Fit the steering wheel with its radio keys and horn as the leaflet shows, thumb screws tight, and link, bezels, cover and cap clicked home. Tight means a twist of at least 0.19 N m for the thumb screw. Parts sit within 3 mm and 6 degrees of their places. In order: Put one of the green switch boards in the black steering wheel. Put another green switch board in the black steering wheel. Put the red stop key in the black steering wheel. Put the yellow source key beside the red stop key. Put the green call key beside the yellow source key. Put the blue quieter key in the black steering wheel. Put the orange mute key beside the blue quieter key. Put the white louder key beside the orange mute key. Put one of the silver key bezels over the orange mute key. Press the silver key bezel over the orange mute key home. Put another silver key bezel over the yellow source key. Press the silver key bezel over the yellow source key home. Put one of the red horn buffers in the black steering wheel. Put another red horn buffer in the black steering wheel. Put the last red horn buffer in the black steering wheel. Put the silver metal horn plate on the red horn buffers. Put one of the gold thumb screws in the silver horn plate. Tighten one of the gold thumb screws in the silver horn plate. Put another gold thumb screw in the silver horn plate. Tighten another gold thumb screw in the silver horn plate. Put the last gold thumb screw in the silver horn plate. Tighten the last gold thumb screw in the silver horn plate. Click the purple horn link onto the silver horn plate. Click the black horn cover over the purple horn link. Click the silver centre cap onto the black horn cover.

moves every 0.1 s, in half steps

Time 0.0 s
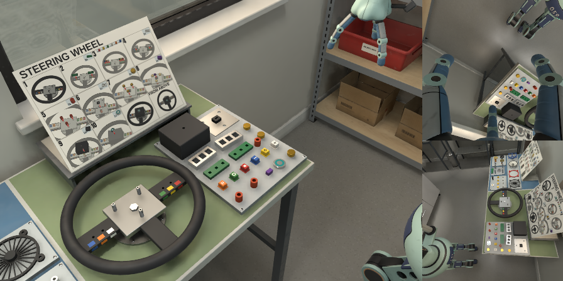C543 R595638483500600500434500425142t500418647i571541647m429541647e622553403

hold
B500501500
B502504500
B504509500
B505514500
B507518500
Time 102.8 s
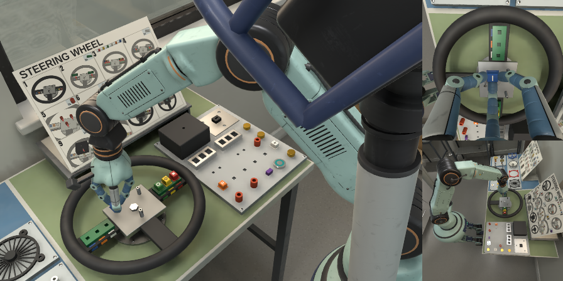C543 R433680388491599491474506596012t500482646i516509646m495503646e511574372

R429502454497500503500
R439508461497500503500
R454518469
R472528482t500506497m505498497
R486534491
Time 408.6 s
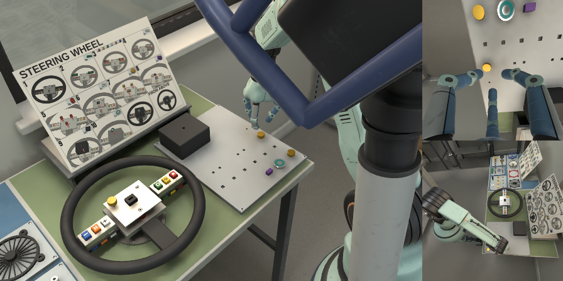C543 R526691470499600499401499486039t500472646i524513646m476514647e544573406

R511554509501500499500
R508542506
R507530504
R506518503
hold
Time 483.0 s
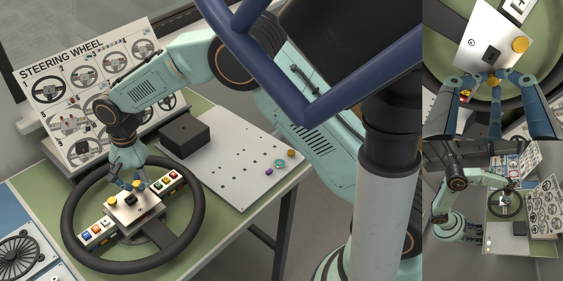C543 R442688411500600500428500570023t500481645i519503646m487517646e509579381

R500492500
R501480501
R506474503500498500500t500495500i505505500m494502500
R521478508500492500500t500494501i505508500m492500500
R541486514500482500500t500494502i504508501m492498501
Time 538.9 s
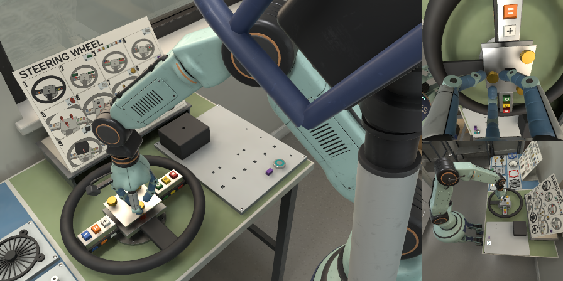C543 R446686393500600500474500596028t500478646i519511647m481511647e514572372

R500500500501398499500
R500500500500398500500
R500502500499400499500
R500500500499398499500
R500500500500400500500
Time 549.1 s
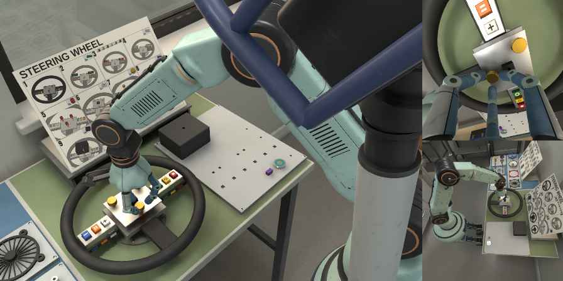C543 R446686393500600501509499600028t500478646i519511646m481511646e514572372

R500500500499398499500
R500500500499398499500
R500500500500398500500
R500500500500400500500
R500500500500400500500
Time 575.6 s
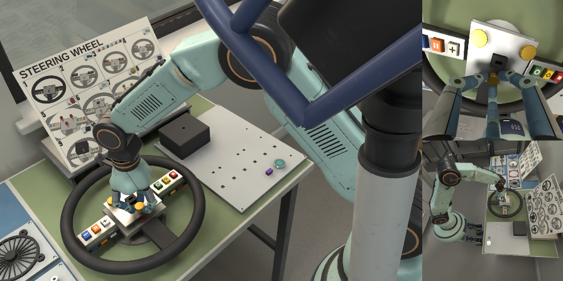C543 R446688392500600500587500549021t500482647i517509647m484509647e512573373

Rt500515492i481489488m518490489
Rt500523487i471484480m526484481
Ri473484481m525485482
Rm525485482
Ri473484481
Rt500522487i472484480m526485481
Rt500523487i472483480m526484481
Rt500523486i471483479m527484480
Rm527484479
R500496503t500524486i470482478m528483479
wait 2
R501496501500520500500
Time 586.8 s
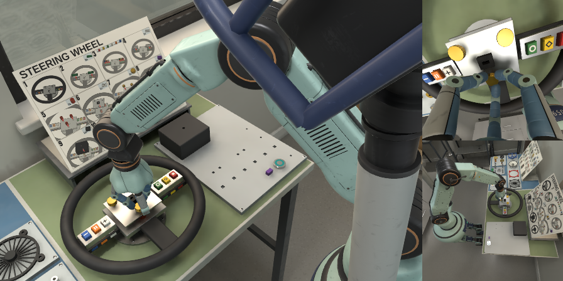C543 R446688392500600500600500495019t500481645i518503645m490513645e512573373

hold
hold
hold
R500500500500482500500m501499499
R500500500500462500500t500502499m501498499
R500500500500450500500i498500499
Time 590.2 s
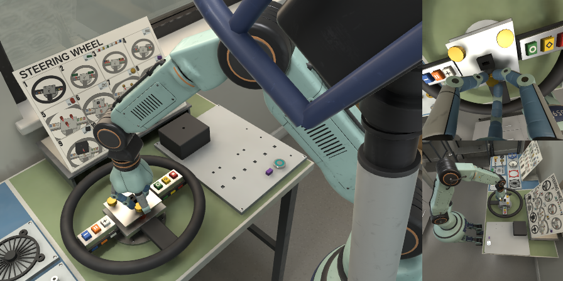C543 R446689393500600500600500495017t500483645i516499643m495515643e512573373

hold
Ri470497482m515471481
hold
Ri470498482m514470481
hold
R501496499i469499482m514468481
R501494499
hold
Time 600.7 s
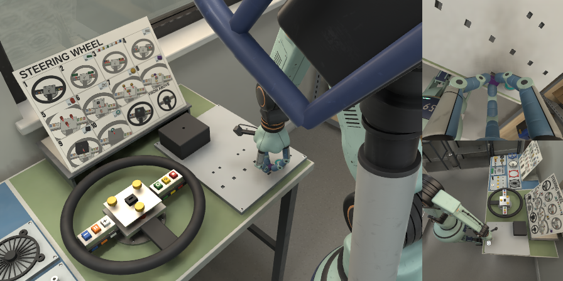C543 R530701434500600500572500569010t500487645i512506645m489506645e544564392

R496458498
R494450497
R492440497
R489436497
R482436492
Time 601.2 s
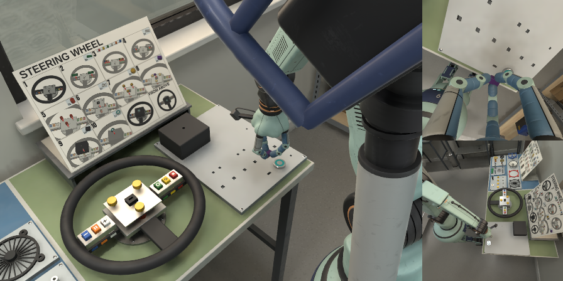C543 R528687433500600500572500569009t500488645i512506645m489506645e548558381

R471442489
R453464481
R434484476
R422496472
R419500469
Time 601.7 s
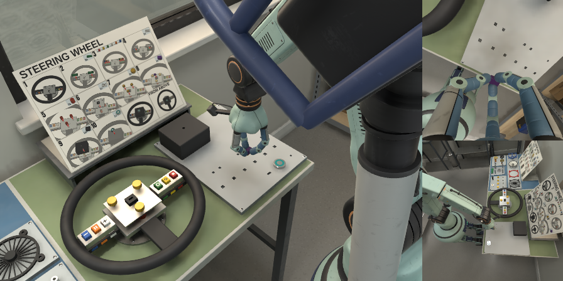C543 R512679427501600500572499569009t500488645i512506645m489506645e548556375

R418502467499502501500
R418500467
R418500467
R418500467
R419500469
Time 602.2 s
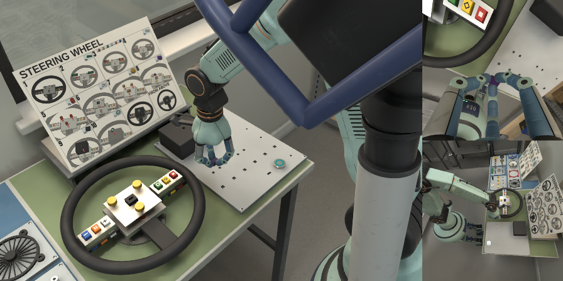C543 R490679418501600500573499569009t500488645i512506645m489506645e540559375

R420500470i485494491
R418500470501502501500
R418500470
R419502469
R420502470499500501500
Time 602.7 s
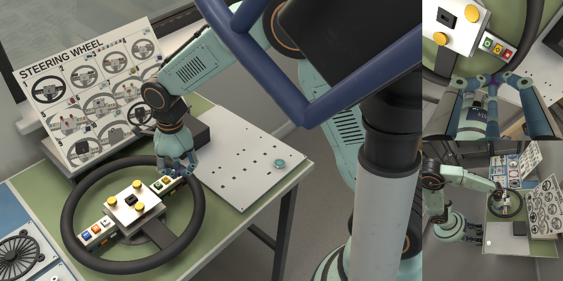C543 R470679411501600501573499568009t500488645i512506645m489506645e529563376

R420500470
R420500470
R427500472
R436502475
R446500480
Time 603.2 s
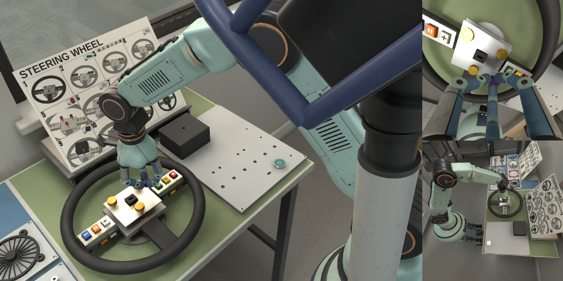C543 R448679402501600500573499568009t500488645i512506645m489506645e518570375

R450500481499502501500
R459502486i484495492
R468506489
R479512492501500501500
R490516495
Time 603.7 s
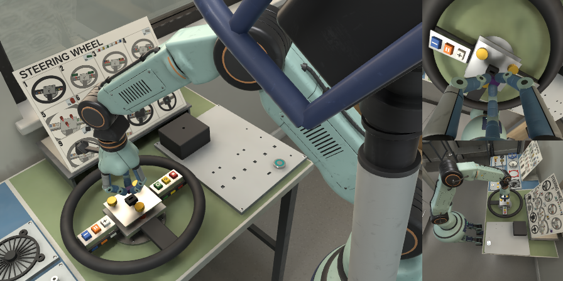C543 R440680399501600500574499567009t500489645i512507645m489507645e511575375

R496514498
R497510500
hold
hold
hold
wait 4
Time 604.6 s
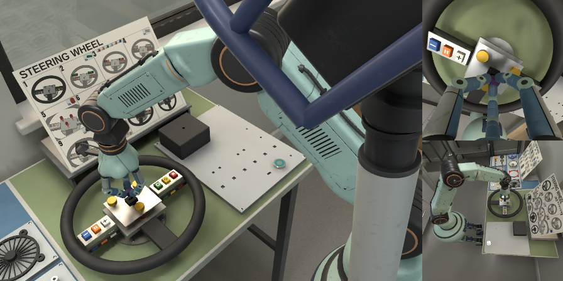C543 R439683399500600500574500567009t500489645i512507645m489507645e510576375

R500502497503498497500
R499502496503496494500
R499504496504496493500
R497504497506496495500
R499504499
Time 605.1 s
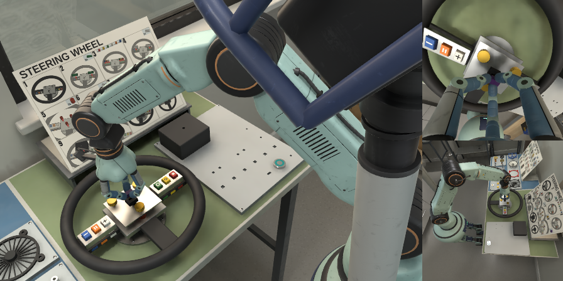C543 R439683398505600504572494569009t500489645i512507645m489507645e508577374

R500504497
R501504499
R500504500
R500504500
Rt500507496i483495491m515495492
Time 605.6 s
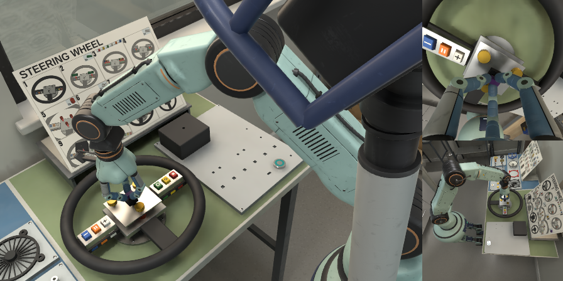C543 R439684398505600504572494569009t500489645i512507645m489507645e508578374

hold
hold
hold
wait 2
R499500501500500497500
R499502501502500496500
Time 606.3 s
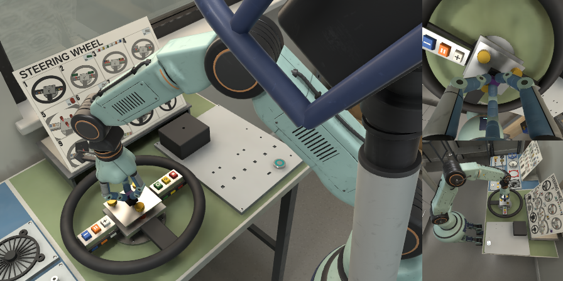C543 R439684398505600504572493569009t500489644i511507645m489507645e507578374

hold
R499502501
hold
R500502500
hold
R500504500
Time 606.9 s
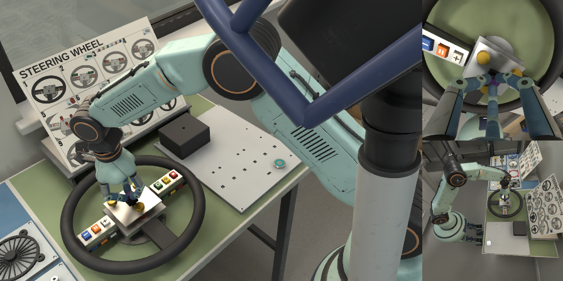C543 R439685398507600505572492569009t500489644i511507645m489507645e507579374

R500504500
Rt500506497i483494490m516495491
hold
hold
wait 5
R500502500
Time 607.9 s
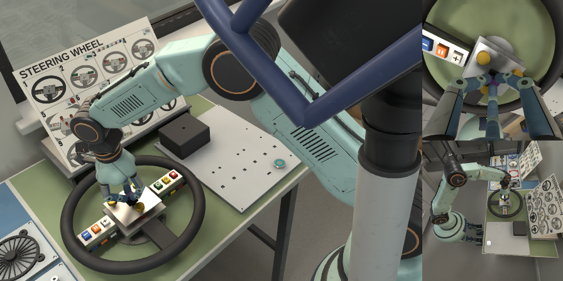C543 R439686398506600505572492569009t500489644i511507645m489507645e506579374

R500504500
hold
R500502500
R500504500
hold
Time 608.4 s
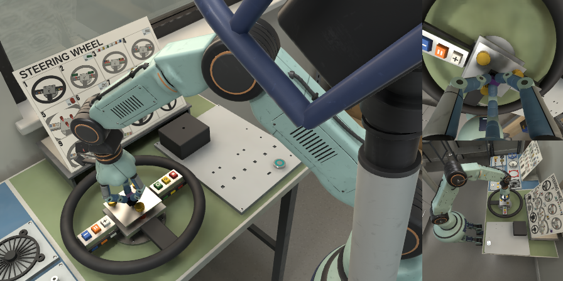C543 R439686398506600505572492569009t500489644i511507645m489507645e506579374

R499504501
hold
R500502500
hold
hold
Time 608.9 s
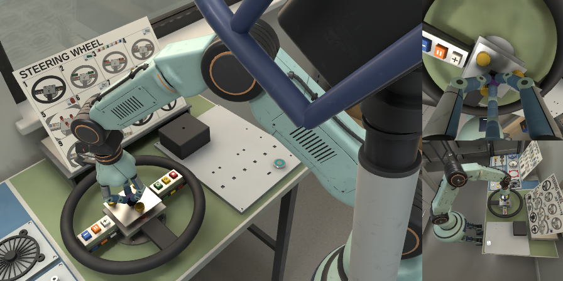C543 R439687398506600505572492569009t500489644i511507645m489507645e506579374

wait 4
Rt500505498m517495491
R500504500
R500506500
R500508500
Rt500508496i488492493m512492493
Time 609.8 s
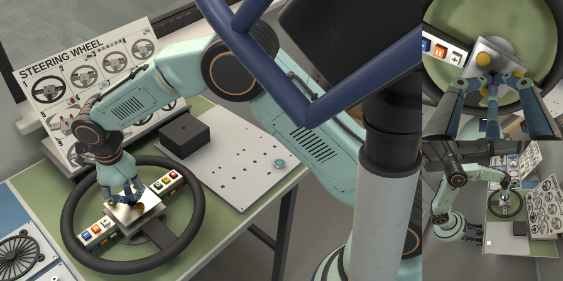C543 R439687398506600505572492569005t500490644i509506644m491506644e506580374

R499508501
hold
R500508500m512494493
Ri489496494m513495493
hold
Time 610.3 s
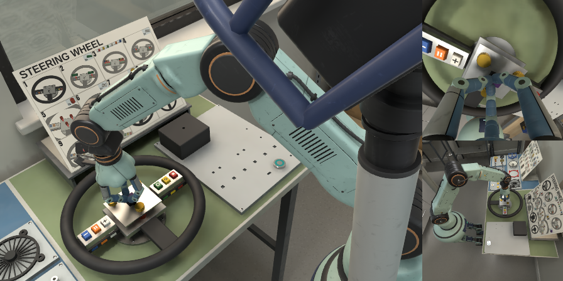C543 R438687398506600505572492569001t500493642i508501643m490501644e506580374

hold
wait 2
R504506502t500503499i489498495m512499494
R503502503i490499496m510500496
R501502501t500503499i489499495
R501500501t500503499i491499496m510498496
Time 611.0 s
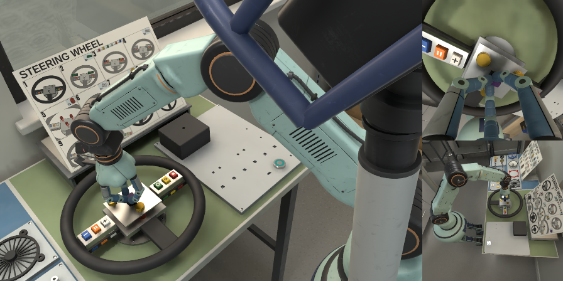C543 R438687398506600505572492569005t500492643i511501644m488500645e506580374

R501498501t500501500i498500499m503500499
R501496501t500499500i501500500m499500500
R501496501t500497500i503501500m497502500
Rt500496500i504502500m497502500
Ri503502500
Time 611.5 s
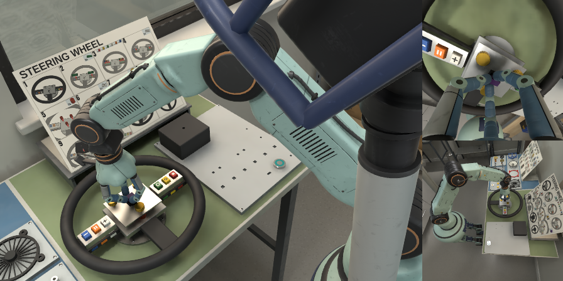C543 R439686398506600505572492569010t500489644i514502644m485501645e506579374

R500498500t500498500
Rt500496501i501504501m499504501
Rt500495502i501505502m499506502
R501500501500500503500t500495502i501505501m499506501
R501500501497500506500i501504501
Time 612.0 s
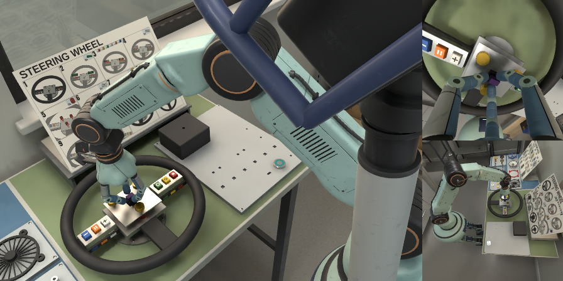C543 R439686399505600505572493569019t500483646i516507646m484507646e507579374

R504500502494500505500t500498501
R503500503496500507500m500502501
R503502503497500506500
R503502503496500504500
R501500501497500503500
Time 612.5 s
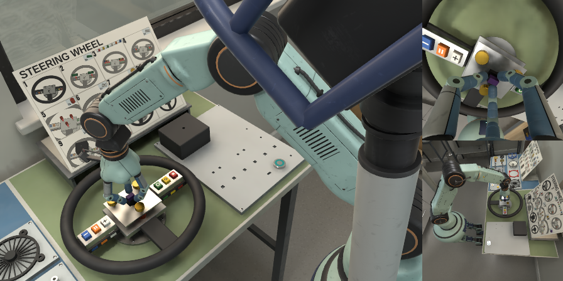C543 R439686399500600500572500570022t500481647i517509646m483510647e509577375

hold
hold
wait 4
Rt500505500i496498500m505497499
hold
Rt500504500
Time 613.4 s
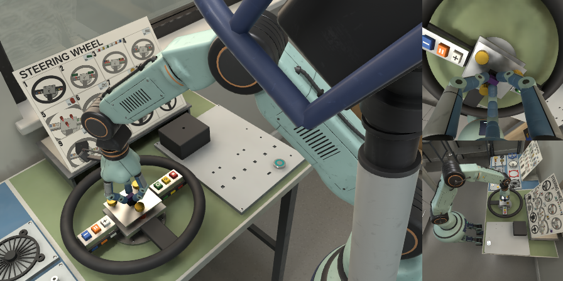C543 R439686399500600500572500570015t500485647i514508646m487508647e509577375

Rt500503498i497499498m504498498
Ri497499498m504498498
R500500500t500504498i496498498m505497498
Ri497498499
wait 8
R500498500
hold
R500496500
hold
R500496500
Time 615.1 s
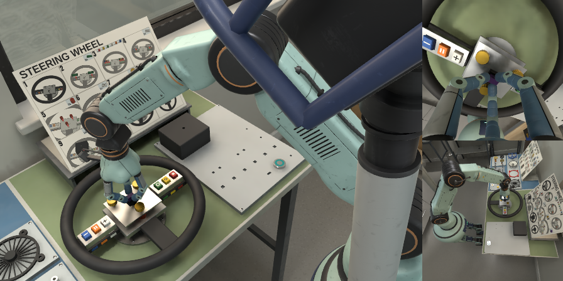C543 R439686399500600500572500570012t500486646i513506646m488507646e509577375

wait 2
Rm505498498
Ri496499499
Rm506498497
Rt500504499i496499498
Rt500503499i497500499m505499498
hold
Ri497499499
Rt500502499i498499499m504499498
Rt500501500i499500500m501500500
Rt500499500i501501500m499500500
Rt500497500i503502500m497502500
Rt500496500i503502500m497502500
hold
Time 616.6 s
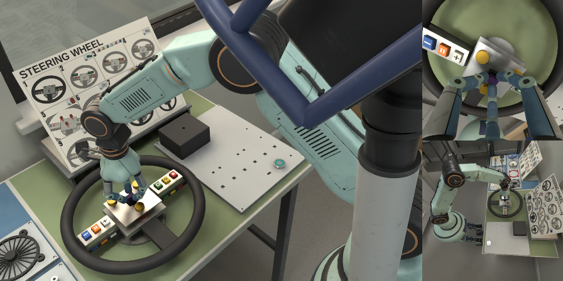C543 R439686399500600500572500570018t500483647i515508646m485508647e509577375

Rt500498500
R500500500m499501500
Ri500501500
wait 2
R500496500
R500490500
R501482501
